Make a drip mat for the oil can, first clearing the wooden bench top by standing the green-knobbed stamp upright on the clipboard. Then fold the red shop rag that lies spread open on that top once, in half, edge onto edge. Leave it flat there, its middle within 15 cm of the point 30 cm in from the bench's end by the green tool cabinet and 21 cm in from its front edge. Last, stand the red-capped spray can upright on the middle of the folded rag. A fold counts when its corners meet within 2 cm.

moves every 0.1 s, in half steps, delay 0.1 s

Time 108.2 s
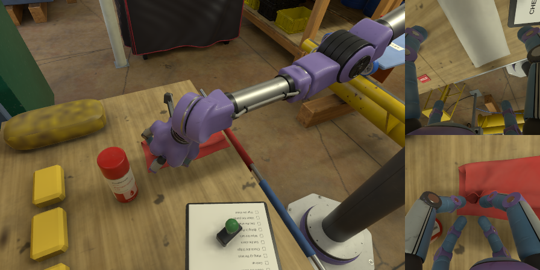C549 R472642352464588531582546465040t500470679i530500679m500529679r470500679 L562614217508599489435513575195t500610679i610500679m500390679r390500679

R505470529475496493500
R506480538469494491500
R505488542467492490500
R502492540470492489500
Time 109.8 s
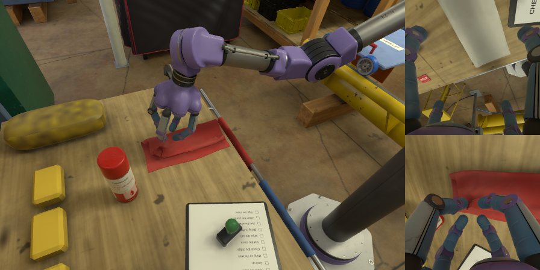C549 R475638369472595489589521460022t500480679i522500680m500522679r478500680 L562613217508599489435513575195t500610679i610500679m500390679r390500679

R516548538t500514492i479500488m500479488r521500488
R509542520498500503500t500505498i493500497m500494497r507500497
R506536505t500510495i487500493m500487493r513500493
R507534495t500504499i495500498m500495498r505500498
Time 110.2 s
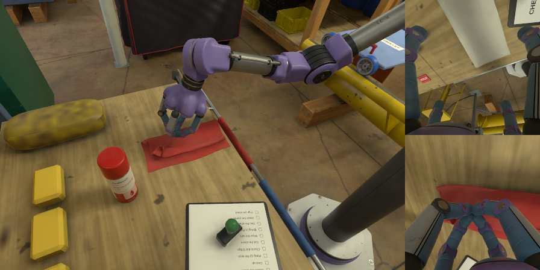C549 R478647376468594487588524459005t500488677i512500675m500512675r489500676 L562614217508599489435513575195t500610679i610500679m500390679r390500679

R506522487t500499501i502500501m500502501r498500501
R506512479r498500501
R507502475t500497502i504500503m500504503r496500503
R508500473
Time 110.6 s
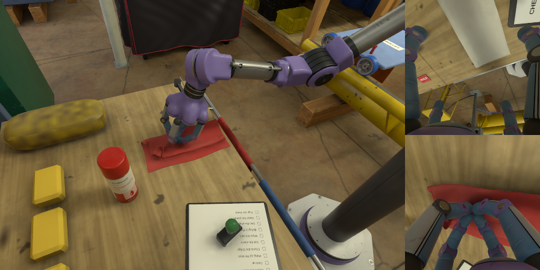C549 R479651372469594487588524459008t500487678i513500676m500514676r487500677 L562613217508599489435513575195t500610679i610500679m500390679r390500679

R510500475
R510500475t500499500
R510500475
R508500473
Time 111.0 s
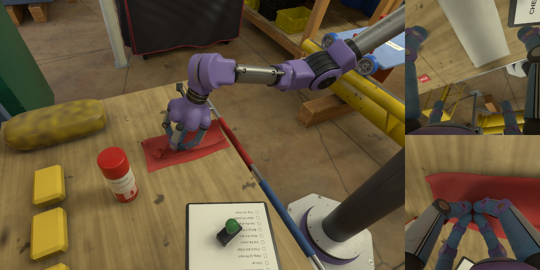C549 R481651367468594487588524459012t500485679i516500679m500516679r484500679 L562613217508599489435513575195t500610679i610500679m500390679r390500679

R509500476
R509500476
R510500475
R508500473
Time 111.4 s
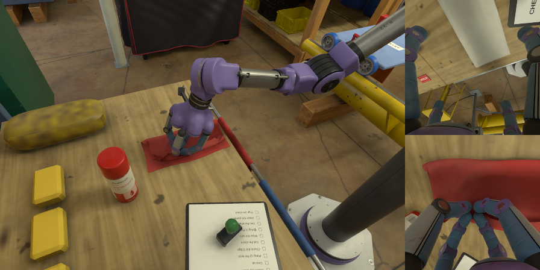C549 R483651362468594487588524459012t500484679i516500679m500516679r484500679 L562613217508599489435513575195t500610679i610500679m500390679r390500679

R507500475
R508500473
R509496476
R508488481
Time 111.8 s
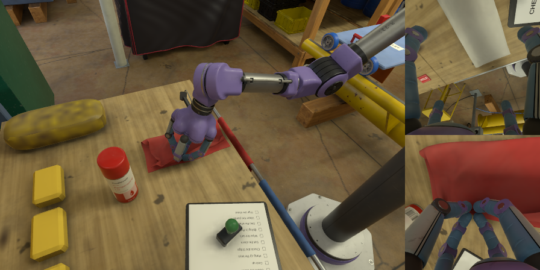C549 R485651357468594487588524459012t500484679i516500679m500516679r484500679 L562613217508599489435513575195t500610679i610500679m500390679r390500679

R502468488
R494450498
R474442513
R457450522
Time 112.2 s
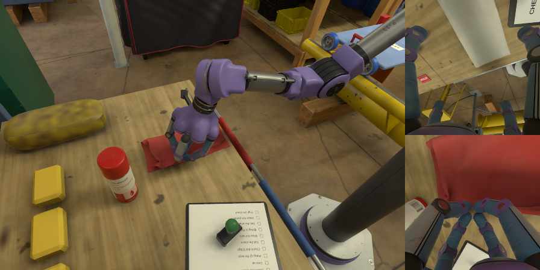C549 R485645354468594487588524459012t500484679i516500679m500516679r484500679 L562614217508599489435513575195t500610679i610500679m500390679r390500679

R456464524
R468476518
R485488509
hold
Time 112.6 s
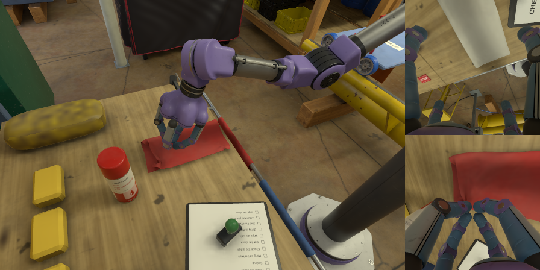C549 R477637359469594487588524459012t500484679i516500679m500516679r484500679 L562613217508599489435513575195t500610679i610500679m500390679r390500679

hold
hold
R500502497504496501500t500494500i506500500m500506500r494500500
R501504493510490503500t500488500i512500500m500511500r488500500
R501506486515486504500
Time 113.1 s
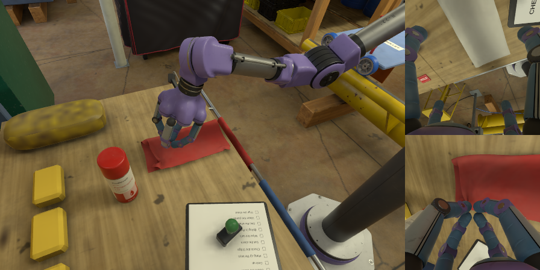C549 R476637359469594488588524460015t500483679i516500679m500517679r484500679 L562613217508599489435513575195t500610679i610500679m500390679r390500679

R502508484519482505500t500494500
R501508483523478506500
R502510481525476507500
R503510480525474507500
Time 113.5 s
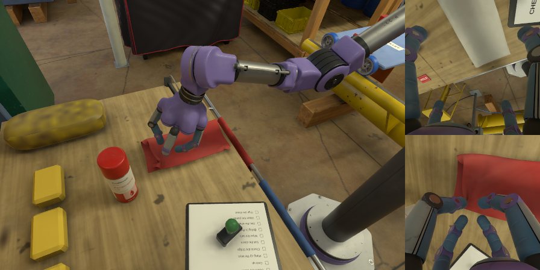C549 R477638356467594496592532476035t500473679i527500679m500527679r473500679 L562613217508599489435513575195t500610679i610500679m500390679r390500679

R505512481525474507500
R502510481525476507500
R503510480525476507500
R502510481526474506500
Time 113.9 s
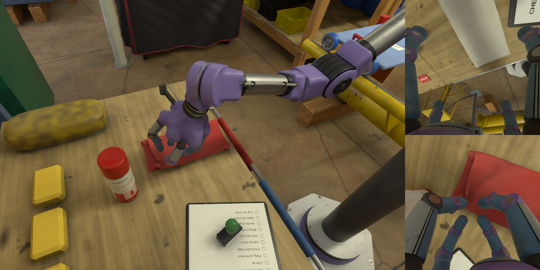C549 R477641352461592508592539503035t500473679i528500679m500527679r473500679 L562613217508599489435513575195t500610679i610500679m500390679r390500679

R504512482526474506500
R502510481525476507500
R504512482522476507500
R502510484521480506500
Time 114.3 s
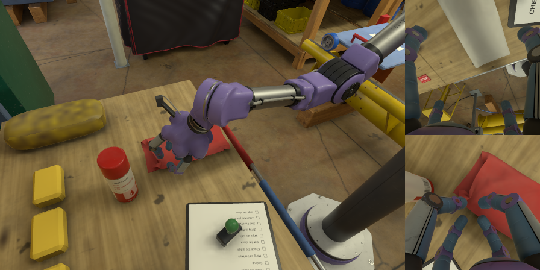C549 R477643348455588517588539527035t500473679i528500679m500527679r473500679 L562613217508599489435513575195t500610679i610500679m500390679r390500679

R502508488516484505500
R502504488512488504500
R502502494508492503500
hold
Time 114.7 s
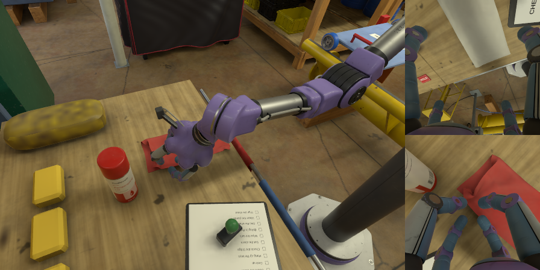C549 R478644346451585521583538541035t500473679i528500679m500527679r473500679 L562613217508599489435513575195t500610679i610500679m500390679r390500679

R500500500500500500500
hold
hold
R484500510
R468502518
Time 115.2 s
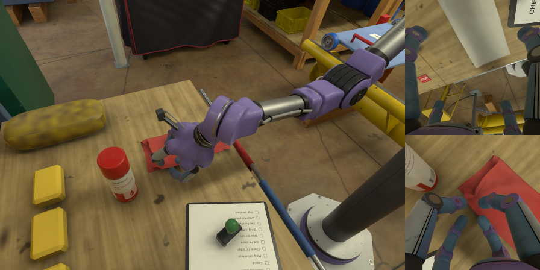C549 R477644346450584521583538542035t500473679i528500679m500527679r473500679 L562613217508599489435513575195t500610679i610500679m500390679r390500679

R452502525
R448502527
R453504527
R467512520
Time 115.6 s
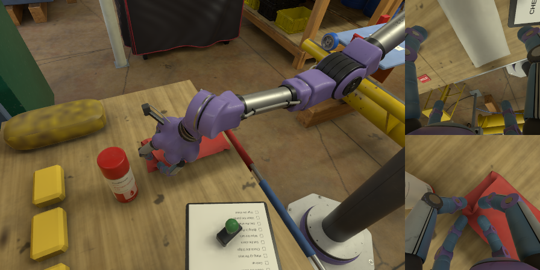C549 R466645352451584521583538541035t500473679i528500679m500527679r473500679 L562613217508599489435513575195t500610679i610500679m500390679r390500679

R483518509
R492520504
R497522500
R497520500
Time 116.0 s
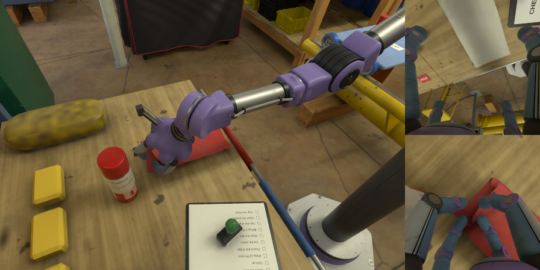C549 R464649354451584521583538541035t500473679i528500679m500527679r473500679 L562613217508599489435513575195t500610679i610500679m500390679r390500679

R500512500
R500504500
hold
hold
R498500499t500494500i506500500m500507500r493500500
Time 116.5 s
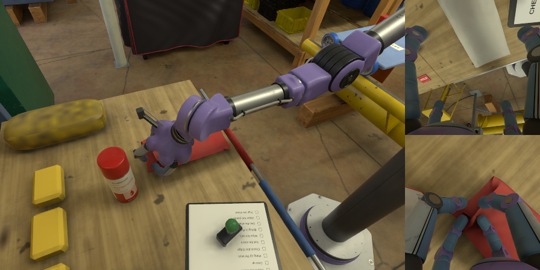C549 R464650354450584521583538541035t500473679i528500679m500527679r473500679 L562613217508599489435513575195t500610679i610500679m500390679r390500679

R497500498t500487500i513500500m500513500r484500500
R495498496m500514500r482500500
R492498497m500513500r484500500
R491500495m500510501r487501501
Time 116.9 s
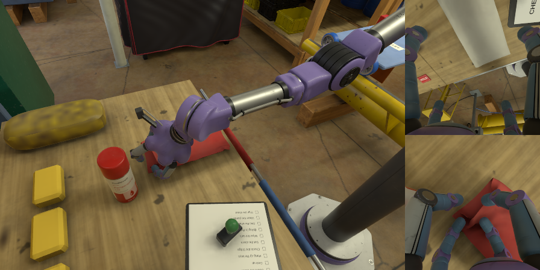C549 R463650353450584521583538541057t500461679i539500679m500537678r462500677 L562613217508599489435513575195t500610679i610500679m500390679r390500679

R491500495
R495502496m500505502r493501502
R495502496r495500503
Rr497500503
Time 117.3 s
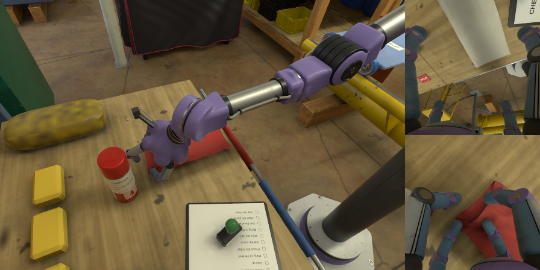C549 R461649352451584521583538541064t500460679i540500679m500543678r455500677 L562613217508599489435513575195t500610679i610500679m500390679r390500679

Rm499501501
Rm499500501r499500502
Rm499499501r499500502
R500502503t500506500i494500500m499495500r503500501
R500486503t500512500i488500500m499487500r513500500
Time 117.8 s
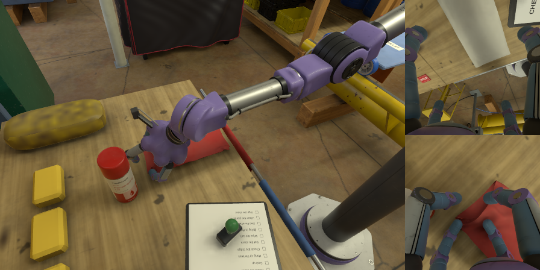C549 R461649352451584521583538541064t500460679i540500679m501543679r456500679 L562613217508599489435513575195t500610679i610500679m500390679r390500679

R503466502500502500500t500512500i488500500m500487499r514500499
R524456501498510499500t500505500i495500500m500492500r513500499
R552462505498518496500t500503500i496500500m500494500
R573480507497526495500t500504499i494500498m500494498r505500498
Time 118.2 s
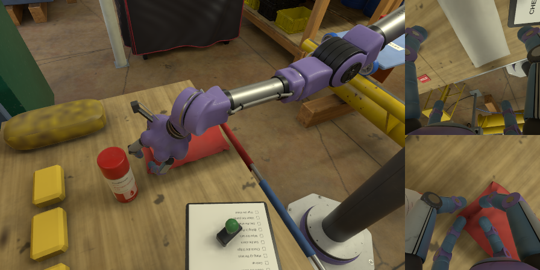C549 R463643352451585522584538539040t500472679i529500679m500531679r470500679 L562613217508599489435513575195t500610679i610500679m500390679r390500679

R588496511497534495500t500501500i498500500m500498500r501500500
R598506511495538493500m500499500
R601508511496538492500
R600508513495538491500
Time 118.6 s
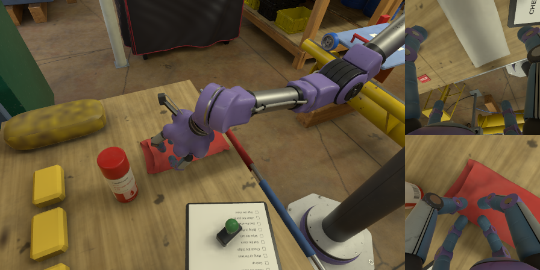C549 R481641354459587528591537518035t500473679i527500679m500528679r473500679 L562614217508599489435513575195t500610679i610500679m500390679r390500679

R598510511495538491500
R597508513495538491500
R598508511496538489500
R594508511497536490500
